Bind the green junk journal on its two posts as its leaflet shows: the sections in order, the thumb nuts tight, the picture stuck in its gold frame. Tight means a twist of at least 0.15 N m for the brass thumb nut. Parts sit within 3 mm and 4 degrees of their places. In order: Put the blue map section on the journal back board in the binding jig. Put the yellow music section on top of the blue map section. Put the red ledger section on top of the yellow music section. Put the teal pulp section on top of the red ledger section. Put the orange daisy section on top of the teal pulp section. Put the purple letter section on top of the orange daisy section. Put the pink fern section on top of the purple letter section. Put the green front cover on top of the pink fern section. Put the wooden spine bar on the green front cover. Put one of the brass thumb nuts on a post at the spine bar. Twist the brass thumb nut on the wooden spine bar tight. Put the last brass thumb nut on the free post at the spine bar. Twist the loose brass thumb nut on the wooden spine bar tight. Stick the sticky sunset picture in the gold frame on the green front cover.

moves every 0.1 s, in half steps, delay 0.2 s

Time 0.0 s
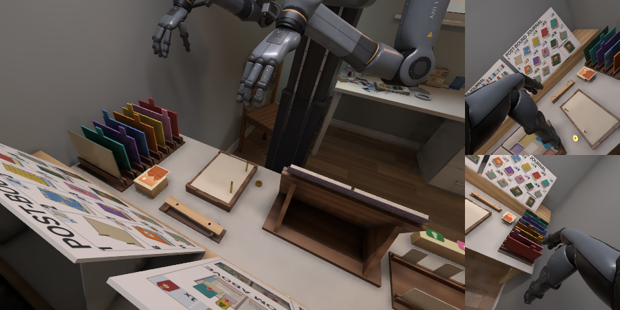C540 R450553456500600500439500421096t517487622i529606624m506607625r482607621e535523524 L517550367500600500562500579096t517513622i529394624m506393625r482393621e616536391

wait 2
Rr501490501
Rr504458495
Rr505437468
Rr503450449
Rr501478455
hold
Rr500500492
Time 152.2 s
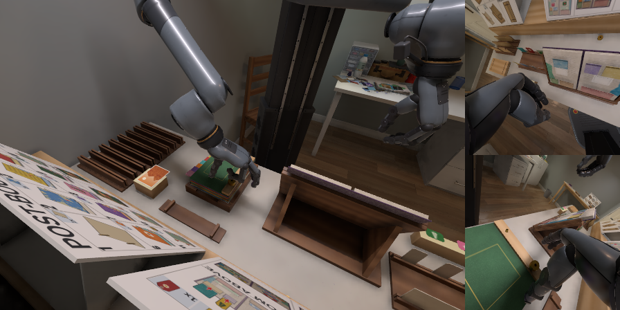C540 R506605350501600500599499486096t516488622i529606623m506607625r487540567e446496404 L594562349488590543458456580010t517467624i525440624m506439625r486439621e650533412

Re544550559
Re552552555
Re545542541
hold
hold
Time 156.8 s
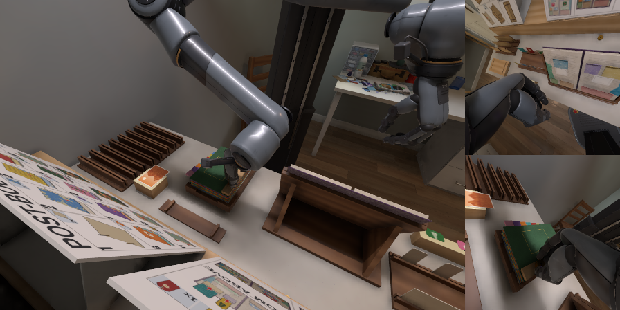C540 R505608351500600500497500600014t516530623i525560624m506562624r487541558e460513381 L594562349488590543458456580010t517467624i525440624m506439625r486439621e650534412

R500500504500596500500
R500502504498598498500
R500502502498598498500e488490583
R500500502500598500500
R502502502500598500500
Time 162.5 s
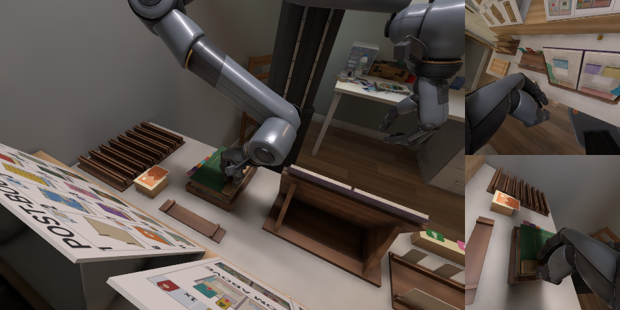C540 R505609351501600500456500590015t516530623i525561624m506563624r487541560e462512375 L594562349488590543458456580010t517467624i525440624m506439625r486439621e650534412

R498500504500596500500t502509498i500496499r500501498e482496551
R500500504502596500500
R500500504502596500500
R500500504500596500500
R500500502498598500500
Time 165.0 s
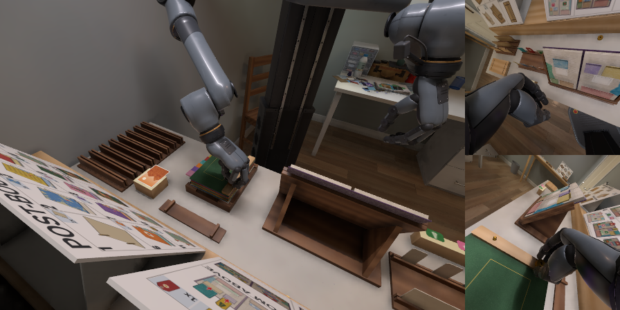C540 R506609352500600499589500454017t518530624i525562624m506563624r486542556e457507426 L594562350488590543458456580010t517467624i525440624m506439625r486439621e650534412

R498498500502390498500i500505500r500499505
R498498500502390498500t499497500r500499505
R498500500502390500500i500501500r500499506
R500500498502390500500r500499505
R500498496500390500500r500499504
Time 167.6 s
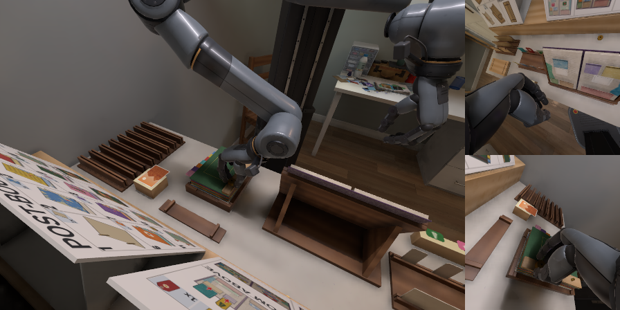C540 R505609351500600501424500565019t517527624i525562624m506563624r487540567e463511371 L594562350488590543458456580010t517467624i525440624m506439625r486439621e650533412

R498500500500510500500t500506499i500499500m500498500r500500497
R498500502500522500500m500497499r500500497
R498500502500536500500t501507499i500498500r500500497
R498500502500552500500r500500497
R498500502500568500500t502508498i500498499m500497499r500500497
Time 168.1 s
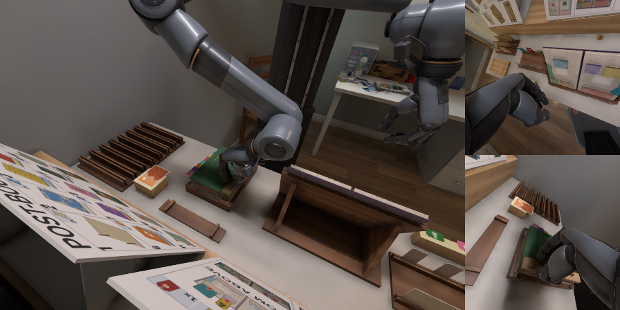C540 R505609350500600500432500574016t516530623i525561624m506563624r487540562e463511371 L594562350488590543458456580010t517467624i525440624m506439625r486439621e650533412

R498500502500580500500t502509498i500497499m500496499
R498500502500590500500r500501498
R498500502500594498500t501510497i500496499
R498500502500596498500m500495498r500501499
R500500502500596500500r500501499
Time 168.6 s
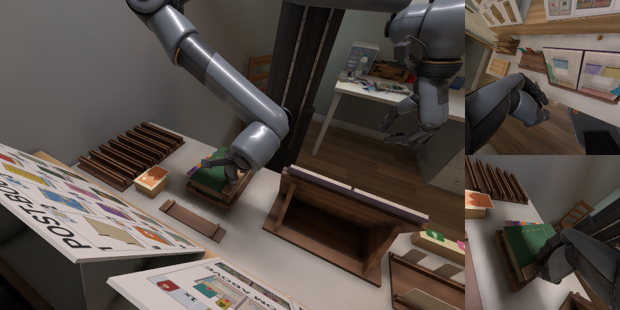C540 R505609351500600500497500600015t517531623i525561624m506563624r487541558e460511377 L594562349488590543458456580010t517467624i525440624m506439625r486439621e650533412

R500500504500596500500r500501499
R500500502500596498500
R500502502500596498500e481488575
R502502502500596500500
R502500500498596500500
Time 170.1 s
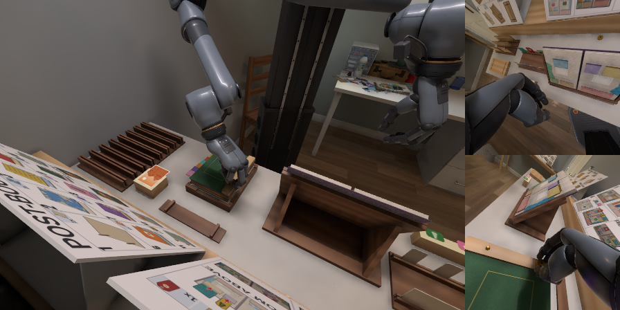C540 R506609352501600500570499429014t517532623i525561624m506563624r487542557e466511437 L594562350488590543458456580010t517467624i525440624m506439625r486439621e650533412

R500500498500502500500
Rt501506499
Rt501508498m500495498
R500500498500492500500t500504499i500498499m500498499
R500502498500482500500t500500499i500501500m500501500
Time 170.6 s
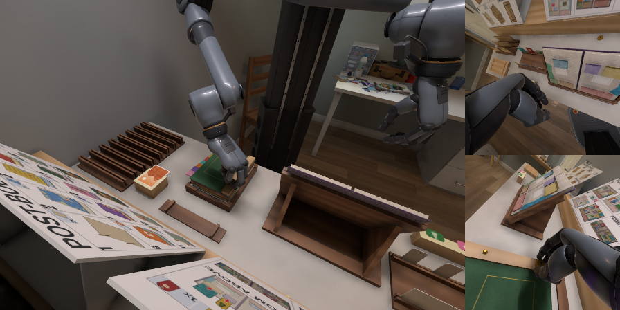C540 R506609352500600500567500425014t517531623i525561624m506562624r486543557e471513441 L594562350488590543458456580010t517467624i525440624m506439625r486439621e650533412

R500502498500464500500t500499500
R500502500500440500500t500499500i500502500m500502500e409458400
R496502500500416500500t500498500i500503500m500502500e411452372
R494500498500402500500t500497500i500503500m500503500e441466370
R496498498502394498500t500496500i500504500m500504500e474490386
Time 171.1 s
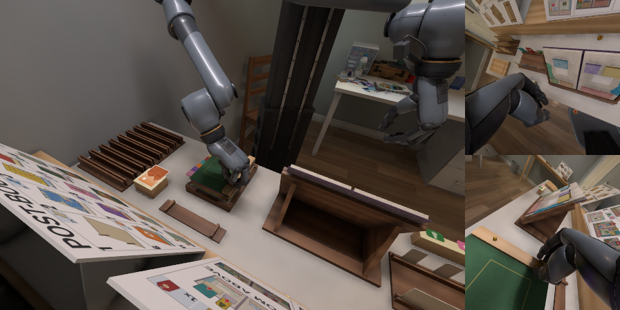C540 R506609352500600499589500454018t518529623i525563624m506564624r486543557e458508428 L594562350488590543458456580010t517467624i525440624m506439625r486439621e650534412

R498496500502390498500t500498500
R500496502502390500500
R500498502502390500500i500502500m500501500r500498504
R500500500502390500500t499499500r500498506
R500500498502390500500r500498507
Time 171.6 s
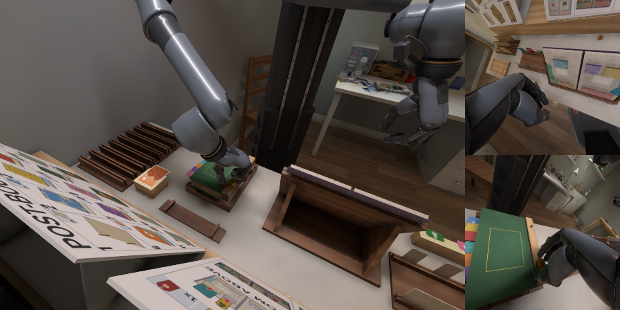C540 R505609352500600499587500549025t518526623i525567624m506568624r486543557e451505399 L594562350488590543458456580010t517467624i525440624m506439625r486439621e650533412

R502500498502390502500r500499505
R502500498500390502500r500500504
R502498500500390502500
R502498500500390502500
R502500500500396502500
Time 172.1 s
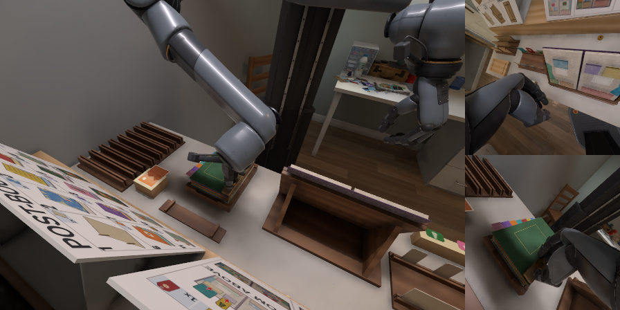C540 R505609351501600500503500600027t517525623i526569624m506569624r487540566e458510380 L594562349488590543458456580010t517467624i525440624m506439625r486439621e650533412

R502500500500408500500
R502500500500428500500
R502500500500452502500
R502500500500474502500
R502500500500490500500
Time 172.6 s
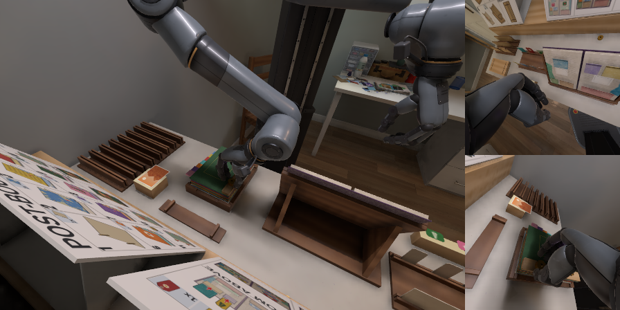C540 R505609351501600500429500570027t517525623i526569624m506569624r487541566e463510371 L594562350488590543458456580010t517467624i525440624m506439625r486439621e650533412

hold
R500500500500500500500
hold
Rt500504500i500496500m500495500
R500500502t500509500i499491500
Rt500503500i500496500m500495500
Rt500498500i500496500m500495500
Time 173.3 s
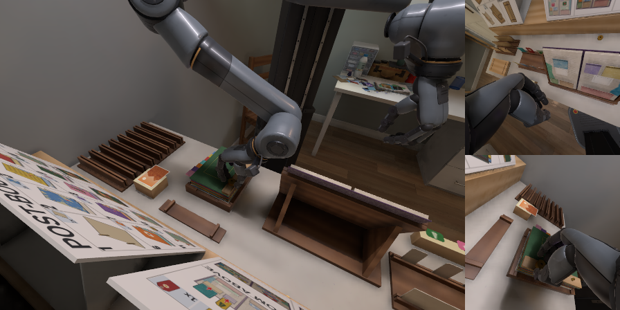C540 R505609350500600500424500564023t517527623i525566624m506566624r487541566e463510370 L594562350488590543458456580010t517467624i525440624m506439625r486439621e650533412

Rt500501500i500501500m500499500
Rt501506499i500498500m500499499r500500499
Rt501508498i500498499m500498498r500500497
Rt500504499i500499499m500499499
R498500500500504500500t500504499i500499500r500500497
R498500500500510500500t500505499m500498499r500500497
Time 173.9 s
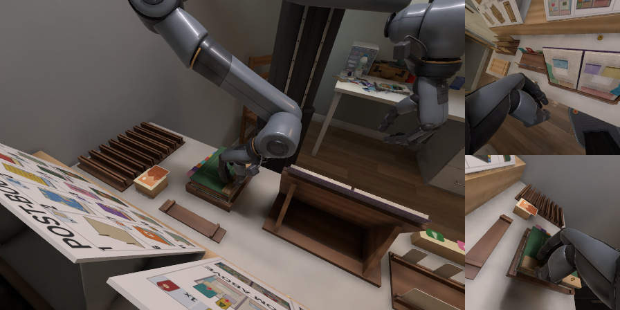C540 R505609351501600500424500565016t517530623i525561624m506563624r487541565e463510370 L594562350488590543458456580010t517467624i525440624m506439625r486439621e650533412

R498500502500522500500t501506499i500498500m500497499
R498502502500536500500r500500497
R498502502500552500500t501507499
R498500502500568500500t501508498i500498499r500501497
R496500502500582500500t501509498i500497499m500497499
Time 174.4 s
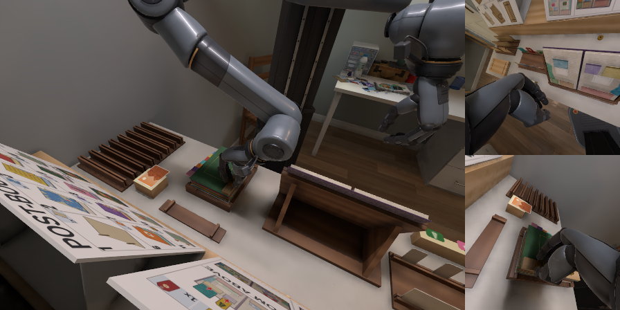C540 R505609351501600500435500576015t517530623i525560624m506562624r487541561e463511371 L594562350488590543458456580010t517467624i525440624m506439625r486439621e650533412

R498502502502590500500t501510497m500496499r500501498
R498500504502594500500r500501498
R500500504500596500500t502509498
R500502502500596500500
R500500502500596498500
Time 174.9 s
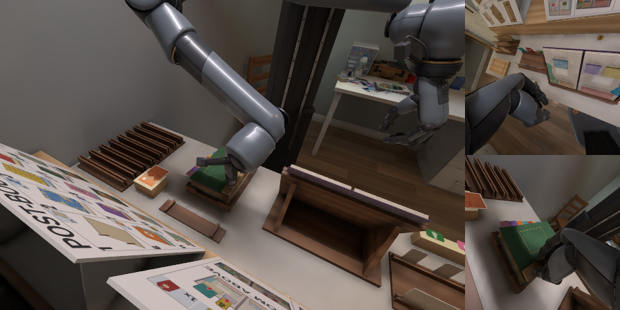C540 R505609351500600500506500600014t516531623i525560624m506562624r487542557e459510378 L594562349488590543458456580010t517467624i525440624m506439625r486439621e650533412

R500500502500598498500
R500500502500598500500
R500500502500596500500
R500500502498596500500
R502500502498596500500
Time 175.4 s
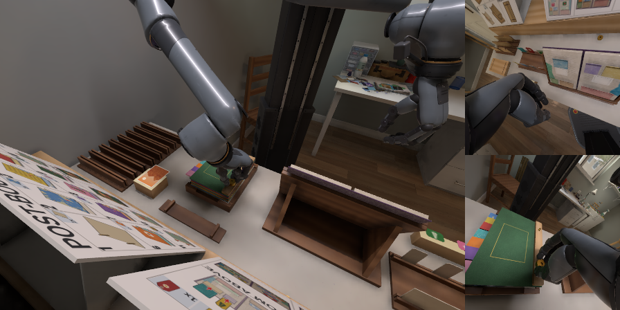C540 R505609352500600501583499556014t516531623i525560624m506563624r486543556e452506394 L594562350488590543458456580010t517467624i525440624m506439625r486439621e650533412

R500500500498596500500e500490586
R500500500498594500500e515500595
R502500500498586500500e537518606
R502500498498574500500e560534608
R500500498498562500500e575538599
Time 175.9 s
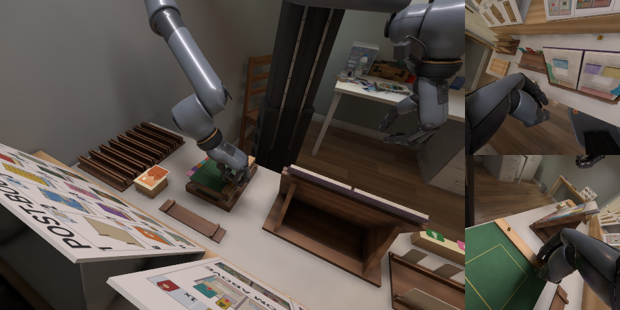C540 R506609352500600501595500470014t517532623i525561624m506563624r486543556e451503416 L594562350488590543458456580010t517467624i525440624m506439625r486439621e650534412

R500500498498546500500e572534577
R500500498498528502500t502507498i500495498
R500500498498514502500
hold
hold
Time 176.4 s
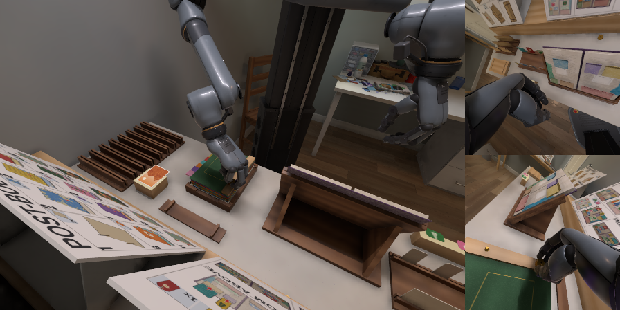C540 R506609352500600500569500427014t517532623i525561624m506563624r486543556e467511438 L595562350488590543458456580010t517467624i525440624m506439625r486439621e650534412

hold
hold
R500500498500490500500t500504499i500498499m500498499
R500500498500474500500t500499500i500499500m500499500
R500500500500450500500i500501500m500501500
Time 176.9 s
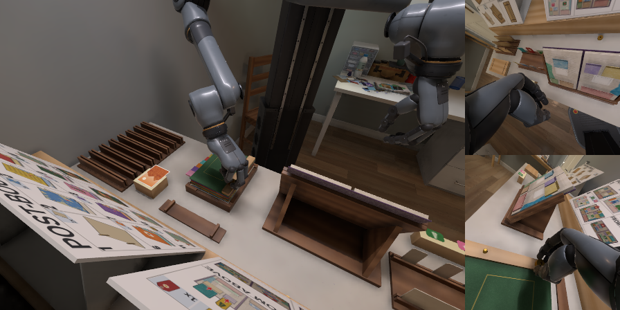C540 R506609352500600500567500426014t518532623i525561624m506562624r486543556e469512439 L594562350488590543458456580010t517467624i525440624m506439625r486439621e650534412

R500502500500428500500t500499500i500502500m500502500e405446372
R496502500502410500500t500499500i500503500m500503500e428452359
R494500500502396500500t500498500i500503500m500503500e463478374
R498498500502390498500t500496500i500504500m500504500
R500496500502390498500
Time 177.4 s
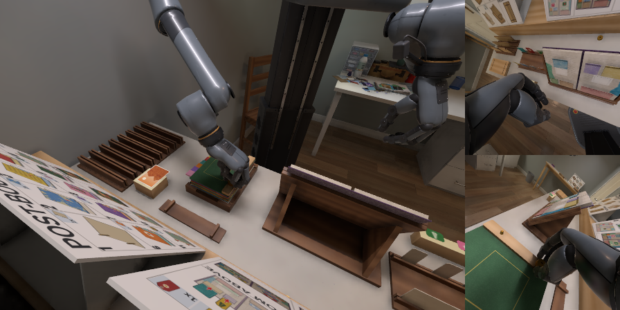C540 R506609352499600499595500470018t518529623i525564624m506564624r486543556e450502415 L594562350488590543458456580010t517467624i525440624m506439625r486439621e650533412

R500496500502390498500r500499502
R500500500502390500500t499499500m500501500r500499505
R500500498502390500500t499499500r500498506
R500500498502390502500i500501501r500498506
R500500498500390502500r500499505
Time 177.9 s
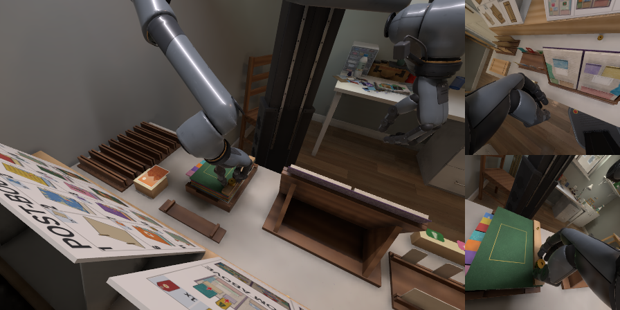C540 R505609352501600499575500566026t518526623i525568624m506568624r487542558e452506391 L594562350488590543458456580010t517467624i525440624m506439625r486439621e650533412

R502500498500390502500r500500504
R504498498500390502500
R502498498500392502500
R502500500500402500500
R504500500500416500500
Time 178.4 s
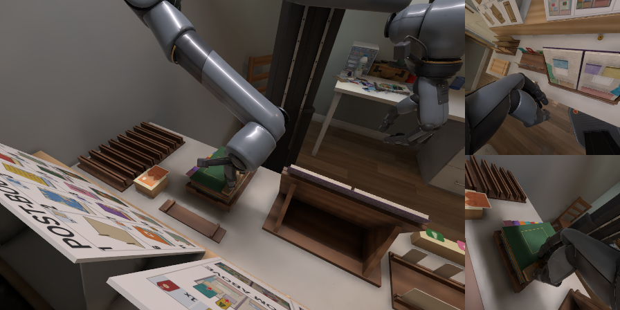C540 R505609351501600500482500598027t517525623i525569625m506569624r487540566e460510375 L594562349488590543458456580010t517467624i525440624m506439625r486439621e650533412

R504500500500440502500
R502498500500464502500
R500500502500482500500
hold
R500500500
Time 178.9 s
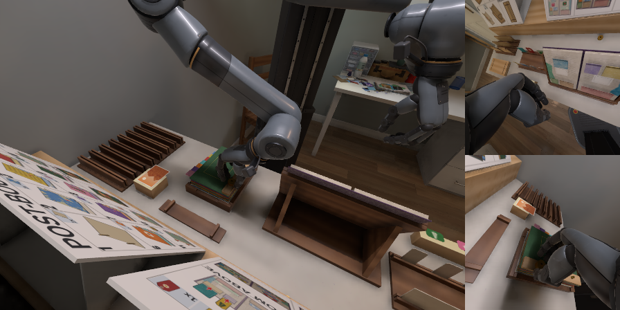C540 R505609350500600501425500566027t517525623i525569625m506569624r487540566e463510369 L594562350488590543458456580010t517467624i525440624m506439625r486439621e650533412

hold
Rt500502500i500496500m500498500
Rt500504500i499494500m500496500
Rt500504500i499494500m500496500
Rt500504500i499494499m500495500
Rt499501500m500495500
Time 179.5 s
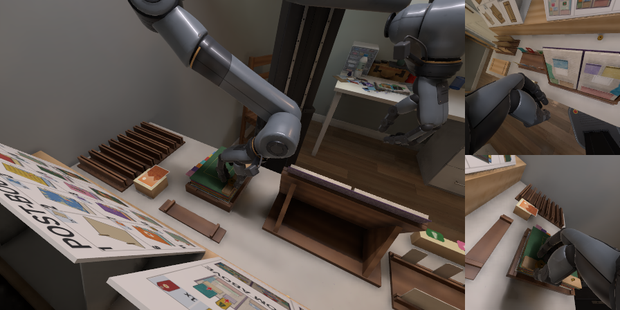C540 R505609350501600500423500564023t517527623i525565625m506567624r487540566e463510369 L594562350488590543458456580010t517467624i525440624m506439625r486439621e650533412

Rt500499500i500498500m500496500
Rt500503499i500499500m500500499
Rt501508498i500497499m500499499r500500498
R502502500500502500500t501509498m500498499r500500497
R500502500500508500500
R500500502500514500500t500506499r500500497
